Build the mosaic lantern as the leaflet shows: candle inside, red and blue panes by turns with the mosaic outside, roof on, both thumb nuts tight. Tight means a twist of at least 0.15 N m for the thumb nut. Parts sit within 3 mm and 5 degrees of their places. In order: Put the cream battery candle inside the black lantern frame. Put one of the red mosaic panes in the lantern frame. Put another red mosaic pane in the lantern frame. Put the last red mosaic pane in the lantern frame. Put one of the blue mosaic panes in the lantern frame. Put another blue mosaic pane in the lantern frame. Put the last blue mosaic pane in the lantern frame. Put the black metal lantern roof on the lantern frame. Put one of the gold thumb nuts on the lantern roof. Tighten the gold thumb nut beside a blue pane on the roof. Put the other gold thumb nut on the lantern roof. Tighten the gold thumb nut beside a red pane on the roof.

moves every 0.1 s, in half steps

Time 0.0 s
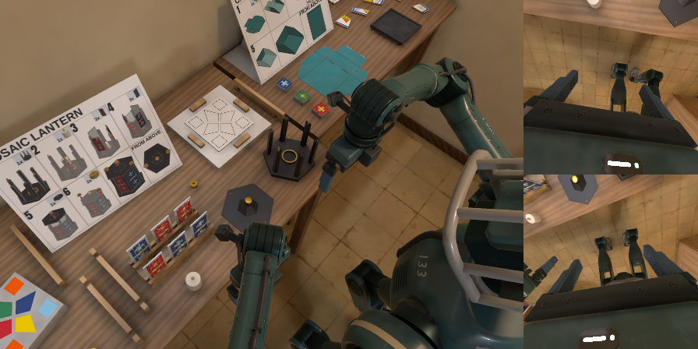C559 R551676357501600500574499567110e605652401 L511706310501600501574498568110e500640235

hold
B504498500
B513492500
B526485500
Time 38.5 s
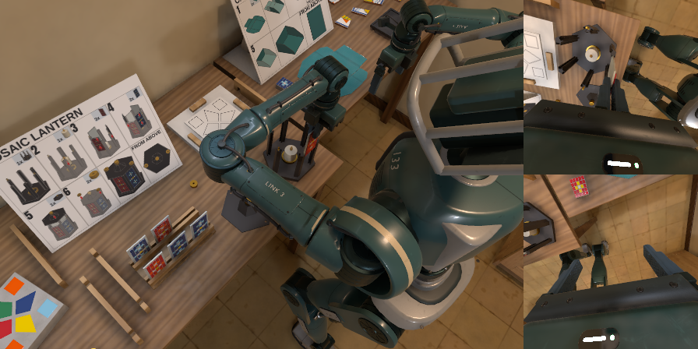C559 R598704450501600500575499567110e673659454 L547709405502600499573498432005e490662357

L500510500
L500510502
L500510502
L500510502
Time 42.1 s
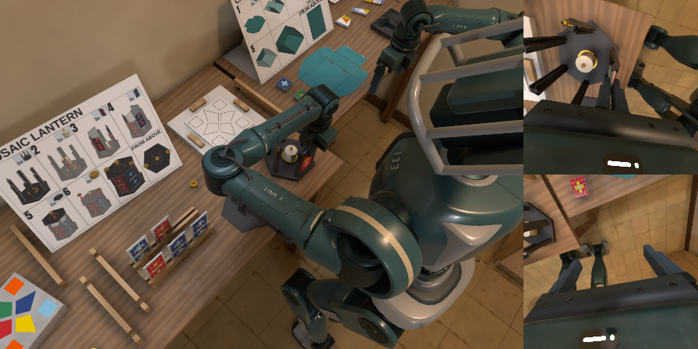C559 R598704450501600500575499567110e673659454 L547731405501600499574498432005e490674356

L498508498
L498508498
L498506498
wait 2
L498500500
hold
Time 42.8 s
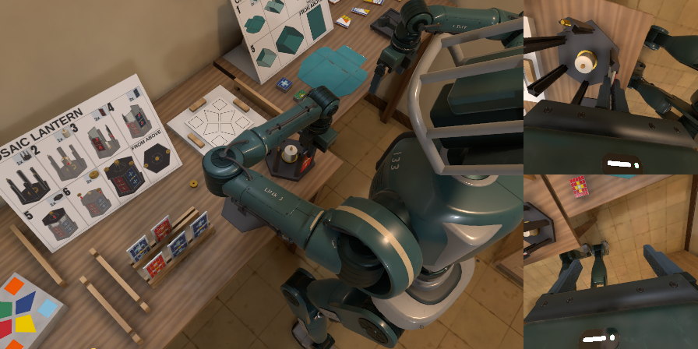C559 R598704450501600500575499567110e673659454 L547732405501600499574498432005e491674356

hold
hold
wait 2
L498500498500500500515
hold
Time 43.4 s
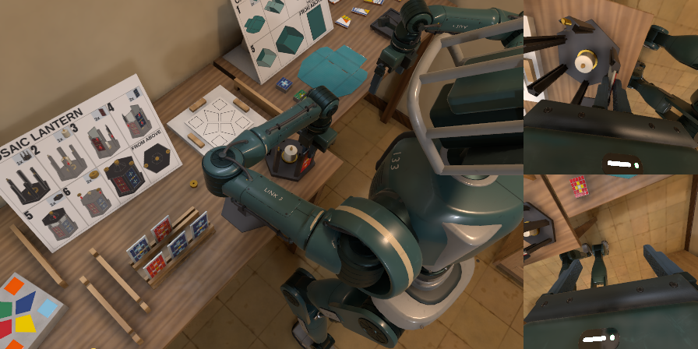C559 R598704450501600500575499567110e673659454 L547732405501600499574498432014e490675356

hold
hold
hold
hold
L500484500
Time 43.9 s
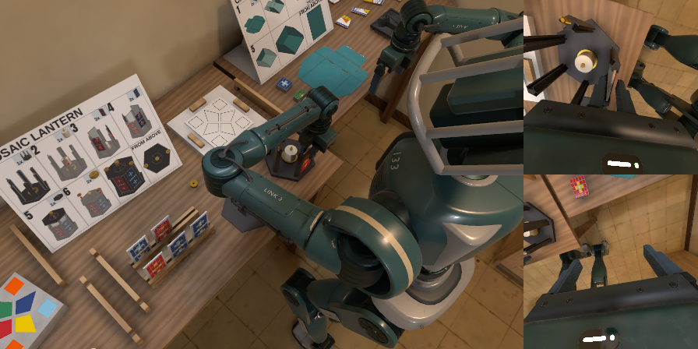C559 R598704450501600500575499567110e673659454 L547732405501600499574498432020e490675356

L502464502
L500442502500500500503
L497430497
L479442485
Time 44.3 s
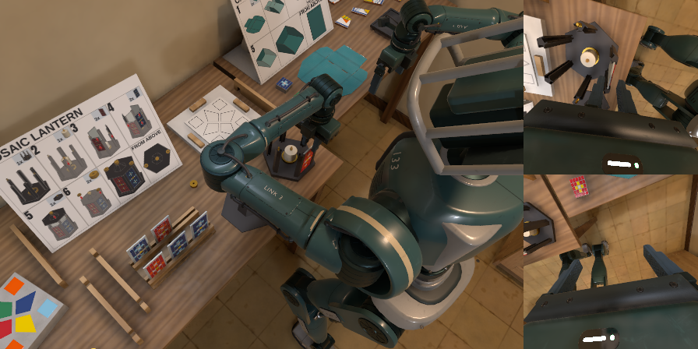C559 R598704450501600500575499567110e673659454 L547720405502600499573498432023e490669356

L457460472
L437480461
L426496456
L420504453
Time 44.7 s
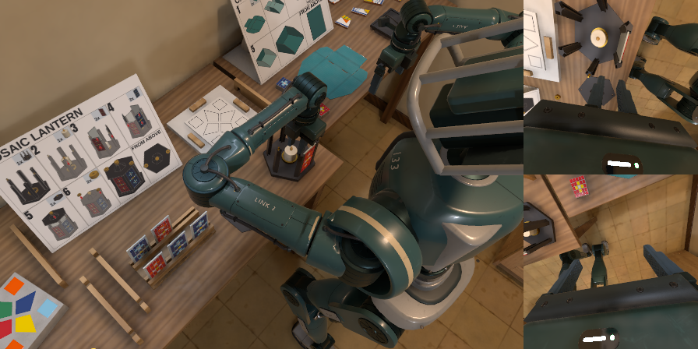C559 R598704450501600500574499567110e673659454 L534715397502600499574498432023e482667343

L420502453e468498417
L422498454e473492418
L425498452e481494422
L423498452e484498416
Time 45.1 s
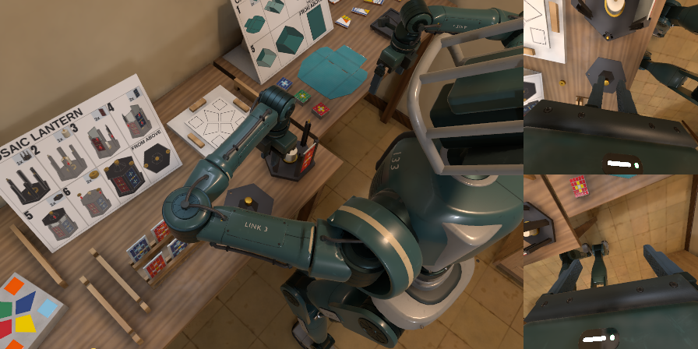C559 R598704450501600500574499567110e673659454 L518715388502600499573498432023e475666325

L421498449e489498413
L426500448e495498421
L428500449e499496422
L425498452
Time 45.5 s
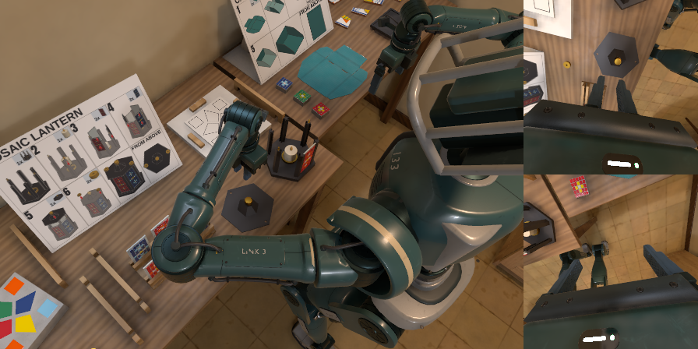C559 R598704450501600500575499567110e673659454 L499714376502600499573498432023e474665306

L422496454
L424496454
L424498454
L420504453
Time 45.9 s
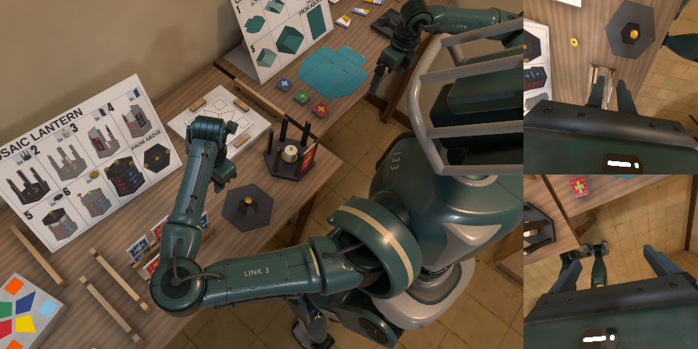C559 R598704450501600500575499567110e673659454 L484714367502600499573498432023e475665293

L418508453
L418504453
L422500454
L425502452
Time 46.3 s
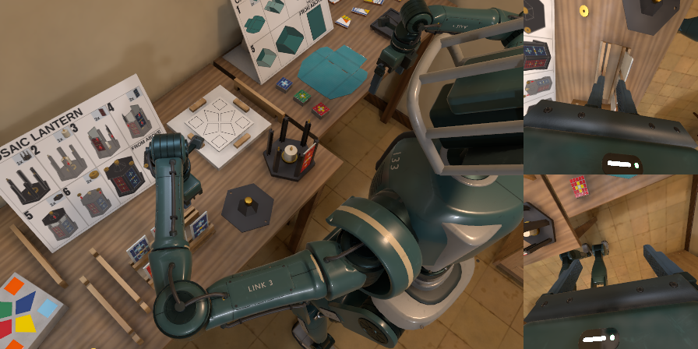C559 R598704450501600500575499567110e673659454 L464714355502600499573498432023e478666284

L428510455
L444528465
L466544476
L486546489e501502496
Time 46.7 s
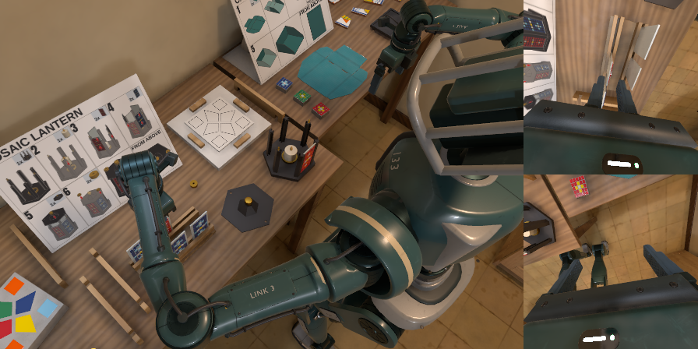C559 R598704450501600500575499567110e673659454 L451720348502600499573498432023e479667281

L498536498
L502518500
hold
hold
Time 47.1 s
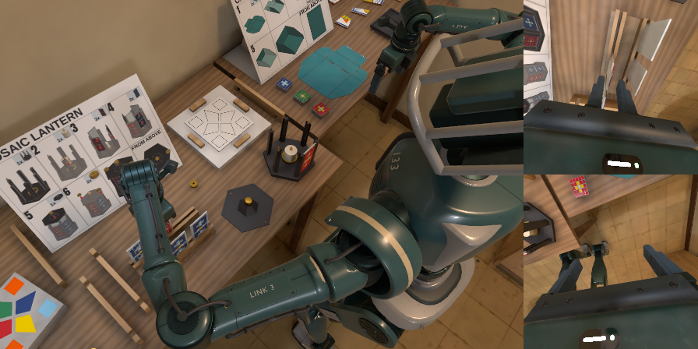C559 R598704450501600500575499567110e673659454 L451725347502600499574498432023e479667280

hold
L500508502
L501516504500500500497
L501528504
L499536504500500500496
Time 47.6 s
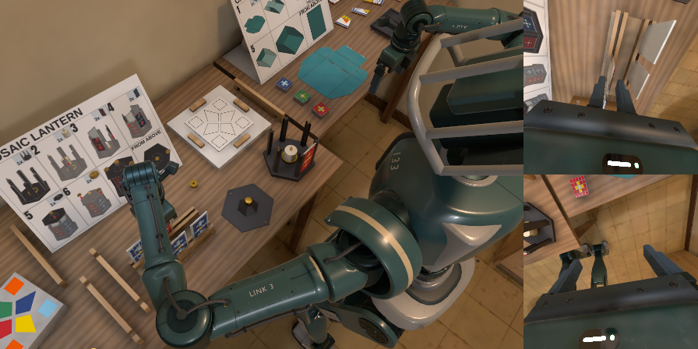C559 R598704450501600500575499567110e673659454 L451729348502600499574498432020e479668281

L500532502
L500520500
hold
L498502500
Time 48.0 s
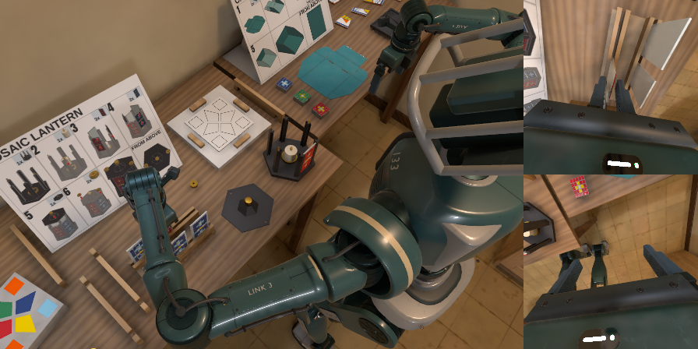C559 R598704450501600500574499567110e673659454 L451734348502600499573498432018e479669282

hold
L500500500
L502500500500500500482
hold
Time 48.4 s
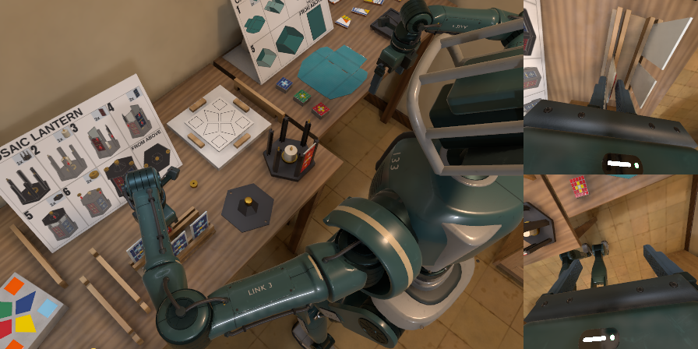C559 R598704450501600500575499567110e673659454 L451734348502600499574498432014e479669282

hold
hold
hold
hold
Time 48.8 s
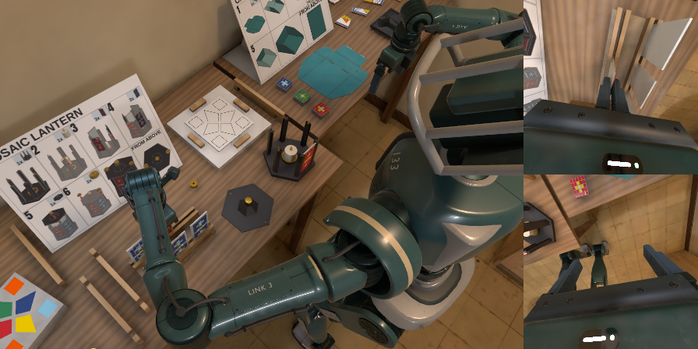C559 R598704450501600500575499567110e673659454 L451734348502600499574498432005e479669282

L500484500
L502464500
L502440502
L502422502
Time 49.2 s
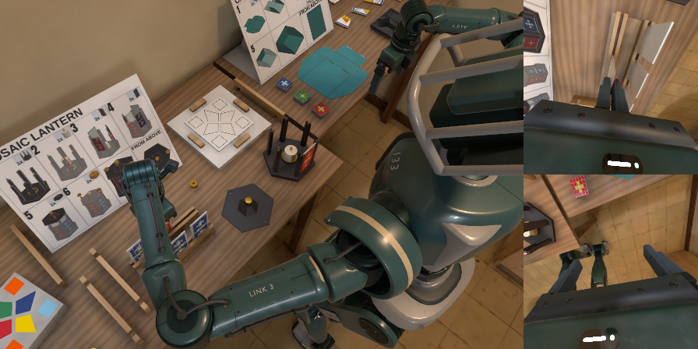C559 R598704450501600500575499567110e673659454 L451724348501600499574498432005e479668281

L502414502
L502414500
L507420506500496500500
L514428511500492500500
